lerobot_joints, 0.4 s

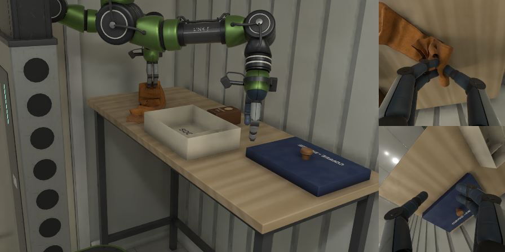R joints 43 -7 104 -30 -93 -98, 305 -475 137, 10 14 -98, 60 78 17, 55, tips 0 -36 146, 12 35 146, -12 36 146. L joints -20 -14 100 -40 -88 -86, 371 192 86, 0 0 -100, 31 95 0, 5, tips 0 10 143, 12 -12 145, -12 -11 145. Torso joints 842. Base. Camera -376 -1239 497, 51 79 -34, 85 -53 3
{"right_j1.pos": 43.5, "right_j2.pos": -7.3, "right_j3.pos": 103.9, "right_j4.pos": -29.8, "right_j5.pos": -92.9, "right_j6.pos": -98.3, "right_grip.pos": 43, "right_thumb_x.pos": 0.0, "right_thumb_y.pos": -36.4, "right_thumb_z.pos": 145.7, "right_index_x.pos": 11.5, "right_index_y.pos": 35.3, "right_index_z.pos": 146.4, "right_middle_x.pos": -11.5, "right_middle_y.pos": 35.6, "right_middle_z.pos": 146.4, "left_j1.pos": -19.9, "left_j2.pos": -14.2, "left_j3.pos": 100.0, "left_j4.pos": -40.3, "left_j5.pos": -87.7, "left_j6.pos": -85.9, "left_grip.pos": 4, "left_thumb_x.pos": 0.0, "left_thumb_y.pos": 10.1, "left_thumb_z.pos": 143.2, "left_index_x.pos": 11.5, "left_index_y.pos": -12.3, "left_index_z.pos": 145.0, "left_middle_x.pos": -11.5, "left_middle_y.pos": -10.8, "left_middle_z.pos": 145.3, "t1.pos": 842.4, "forward.pos": 0.0, "left.pos": 0.0, "turn_left.pos": 0.0}

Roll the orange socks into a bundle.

{"right_j1.pos": 43.5, "right_j2.pos": -7.3, "right_j3.pos": 103.9, "right_j4.pos": -29.8, "right_j5.pos": -92.9, "right_j6.pos": -98.3, "right_grip.pos": 43, "right_thumb_x.pos": 0.0, "right_thumb_y.pos": -36.4, "right_thumb_z.pos": 145.6, "right_index_x.pos": 11.5, "right_index_y.pos": 35.6, "right_index_z.pos": 146.2, "right_middle_x.pos": -11.5, "right_middle_y.pos": 35.6, "right_middle_z.pos": 146.3, "left_j1.pos": -26.1, "left_j2.pos": -17.9, "left_j3.pos": 109.0, "left_j4.pos": -40.4, "left_j5.pos": -89.0, "left_j6.pos": -92.4, "left_grip.pos": 0, "left_thumb_x.pos": 0.0, "left_thumb_y.pos": 7.6, "left_thumb_z.pos": 142.3, "left_index_x.pos": 11.5, "left_index_y.pos": -10.6, "left_index_z.pos": 144.4, "left_middle_x.pos": -11.5, "left_middle_y.pos": -8.3, "left_middle_z.pos": 144.4, "t1.pos": 842.4, "forward.pos": 0.0, "left.pos": 0.2, "turn_left.pos": 0.0}
